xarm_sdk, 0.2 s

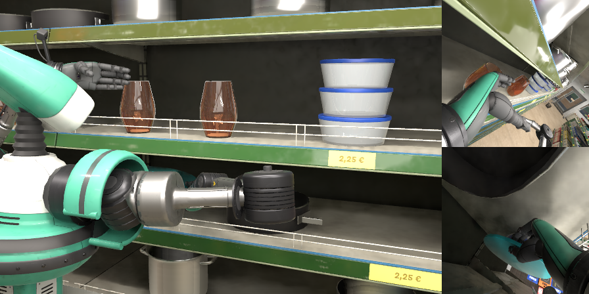R 484 -140 86, 64 75 20, 13 15 -98, 3, tips 17 39 124, 22 57 126, 5 56 125, -12 54 122, -28 53 109. L 305 -6 429, -26 -96 -12, -96 26 -3, 96, tips 15 12 123, 21 -106 124, 4 -106 125, -13 -107 122, -28 -104 102. Camera -651 -717 424, 91 37 -17, 38 -93 0
right.set_servo_cartesian([484.3, -140.0, 86.2, -78.6, -0.1, -40.5])
right.set_gripper_position(23)
right.move_thumb(17.0, 39.0, 123.6)
right.move_index(22.2, 57.3, 125.9)
right.move_middle(4.6, 55.9, 125.2)
right.move_ring(-12.5, 54.0, 121.8)
right.move_little(-27.9, 52.5, 109.3)
left.set_servo_cartesian([304.5, -6.0, 428.5, -165.0, -82.7, -120.1])
left.set_gripper_position(850)
left.move_thumb(15.0, 12.0, 123.1)
left.move_index(21.1, -105.6, 124.2)
left.move_middle(3.9, -106.2, 125.3)
left.move_ring(-12.6, -106.9, 121.5)
left.move_little(-28.1, -104.4, 102.2)

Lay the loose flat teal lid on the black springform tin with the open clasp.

right.set_servo_cartesian([484.6, -140.1, 86.2, -78.5, -0.1, -40.5])
right.set_gripper_position(0)
right.move_thumb(20.8, 79.1, 99.8)
right.move_index(19.0, 30.9, 113.1)
right.move_middle(4.9, 43.5, 119.2)
right.move_ring(-11.8, 48.4, 119.5)
right.move_little(-27.7, 52.8, 109.3)
left.set_servo_cartesian([304.7, -6.1, 428.5, -165.1, -82.7, -120.0])
